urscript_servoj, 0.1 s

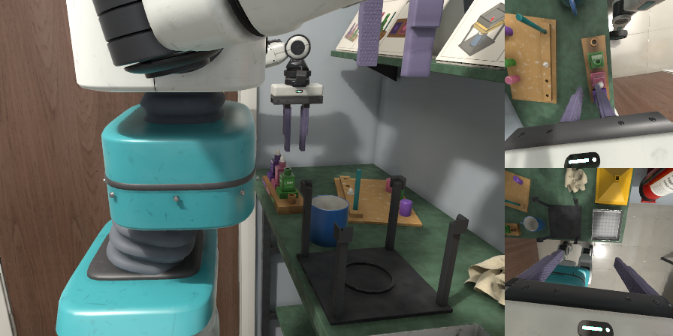R joints 103 32 -57 122 -57 115 -79, 277 -126 401, 0 0 -100, 0 -100 0, 128. L joints -30 60 37 123 70 -107 -72, 280 472 138, 0 1 -100, -100 -9 0, 30. Torso joints 404. Base. Camera 101 -575 427, 6 95 -32, 100 -6 1
servoj([1.8013, 0.5574, -1.0028, 2.1305, -0.9903, 2.0126, -1.3769]) # right
rq_move(0) # right
servoj([-0.5188, 1.0524, 0.6543, 2.1404, 1.2151, -1.8615, -1.2561]) # left
rq_move(195) # left
set_torso([0.404])
set_base([0.000, 0.000, 0.0000])

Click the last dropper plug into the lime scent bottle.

servoj([1.7993, 0.5586, -1.0036, 2.1323, -0.9916, 2.0115, -1.3771]) # right
servoj([-0.4958, 1.1995, 0.5215, 2.0585, 1.2803, -1.7123, -1.1874]) # left
